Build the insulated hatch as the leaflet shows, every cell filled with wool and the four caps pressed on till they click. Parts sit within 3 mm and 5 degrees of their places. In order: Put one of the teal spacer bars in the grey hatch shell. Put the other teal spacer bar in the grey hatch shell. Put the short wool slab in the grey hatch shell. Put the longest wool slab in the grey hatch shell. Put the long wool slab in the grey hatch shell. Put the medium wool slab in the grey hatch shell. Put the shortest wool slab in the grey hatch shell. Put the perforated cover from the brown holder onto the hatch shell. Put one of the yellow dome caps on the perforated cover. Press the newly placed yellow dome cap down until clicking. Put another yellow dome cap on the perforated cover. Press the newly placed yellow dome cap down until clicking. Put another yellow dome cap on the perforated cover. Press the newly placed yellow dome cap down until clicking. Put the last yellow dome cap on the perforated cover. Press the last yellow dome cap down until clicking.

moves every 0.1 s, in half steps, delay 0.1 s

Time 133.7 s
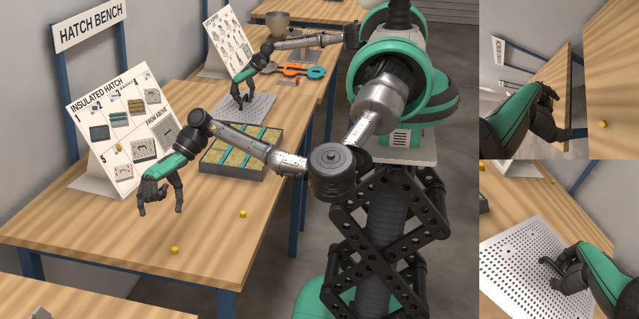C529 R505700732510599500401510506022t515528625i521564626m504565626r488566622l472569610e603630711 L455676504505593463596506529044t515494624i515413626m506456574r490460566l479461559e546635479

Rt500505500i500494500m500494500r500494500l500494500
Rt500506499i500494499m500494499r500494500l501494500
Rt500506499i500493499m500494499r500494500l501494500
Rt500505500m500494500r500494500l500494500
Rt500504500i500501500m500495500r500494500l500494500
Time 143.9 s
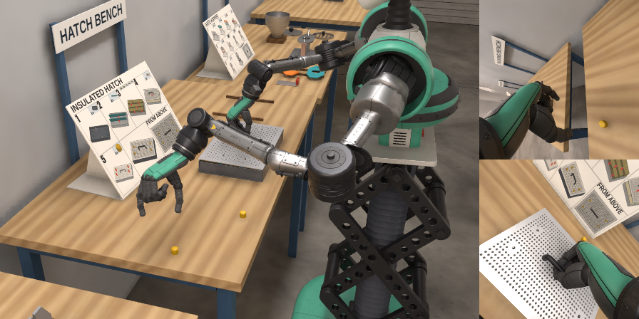C529 R505693636529595493404530502000t515543623i519552625m504545622r488545620l473549609e578644695 L455676504505593463596506529044t515494624i515413626m506456574r490460566l479461559e546635479

R502504501501500498500
Rl502498499
Ri499482491
hold
hold
R500500500t500511495i499491496m500499499r500499499l501499499
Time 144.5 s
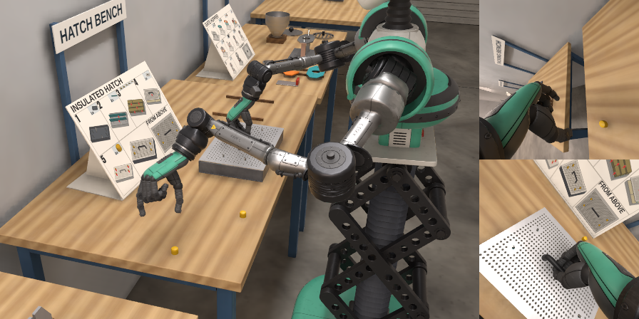C529 R505694636530595494405530502000t515543623i521551625m504545622r488545620l473548608e578644695 L455676504505593463596506529044t515494624i515413626m506456574r490460566l479461559e546635479

Rt499500500i499500500m500501500r500500501l499500500e498494504
Rt500499500i500501500r500501500l500501500
Rt500499500i500501500m500502500r500502500l500502500
Rt500498500i500501500m500503500r500503500l500502500
Rt499497500i500502500m500503501r500503500l500503500
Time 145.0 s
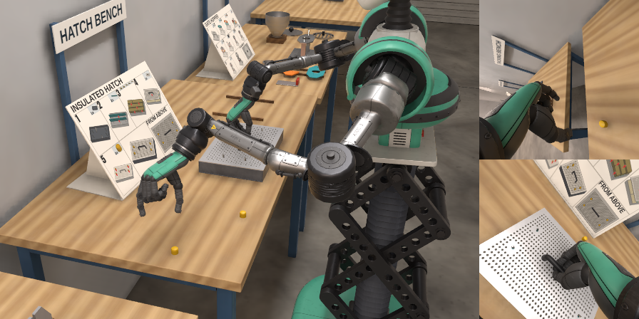C529 R505694636530595494405530502000t516541623i521554625m504547622r488547621l472550608e578643696 L455676504505593463596506529044t515494624i515413626m506456574r490460566l479461559e546635479

Rt499491501i500509500m500511502r500514501l500511501
Rt499485501i500515500m500515502r500518501l500516501
Rt500485500i500514500m500518501r500514500l500518500
Rm500513501r500511500
Rt500496500m500508501r500507500l500507500
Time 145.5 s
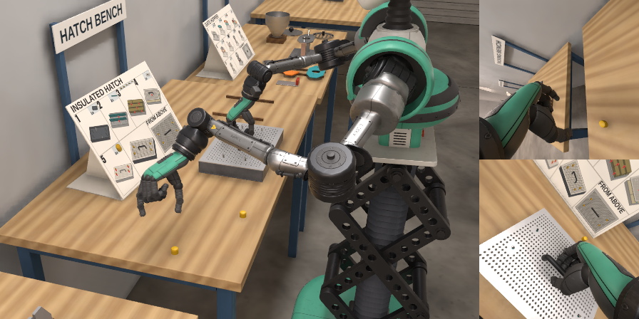C529 R505694636530595494405530502028t515525624i521570625m504566624r488566621l472570609e578643696 L455676504505593463596506529044t515494624i515413626m506456574r490460566l479461559e546635478

hold
hold
hold
R502484501
R502458501
R500438500
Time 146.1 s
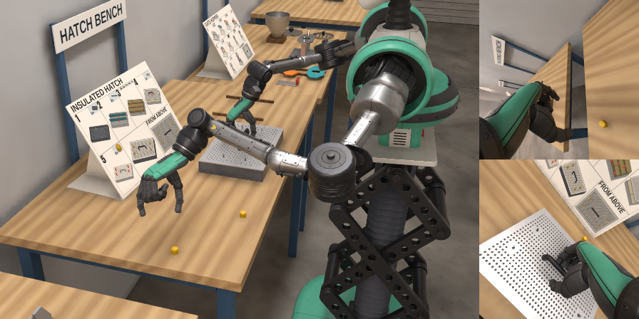C529 R505692636530595494405530502034t515523624i521571625m504571625r488572621l472574609e577642696 L455676504505593463596506529044t515494624i515413626m506456574r490460566l479461559e546635479

R500434500
R500448500
R500474500
hold
hold
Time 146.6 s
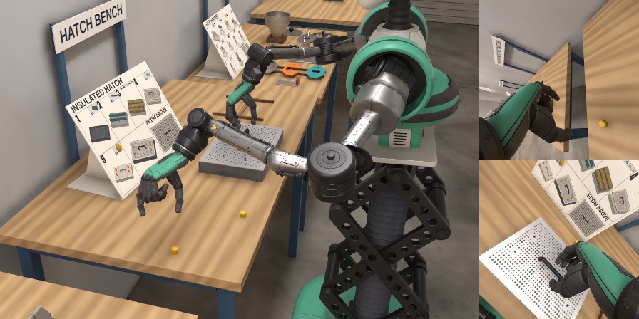C529 R505680636530595494405530503034t515523624i521571625m504571625r488572621l472574609e576639697 L455676504505593463596506529044t515494624i515413626m506456574r490460566l479461559e546635478

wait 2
Rt500499500i500502501
Rt500491501i501510502m500506501r500495498l501499500
Rt500479502i502518502m500517502r501481487l503485496
Rt500473500i502527499m501527501r502471467l507469480
Rt500475497i502523497m502527499r502476454l506469462
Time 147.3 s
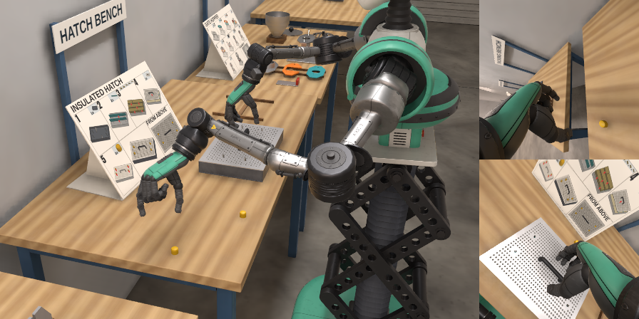C529 R505680636530595494405530502073t515502626i522592627m504589627r489550605l476555602e576639697 L455676504505593463596506529044t515494624i515413626m506456574r490460566l479461559e546635478

Rr501490463l503484459
Rm501508498l500496476
Rr500501494l500500492
Rr500500498l501500498
R492496503501504503500t500505501i500494501m500495500l501501496
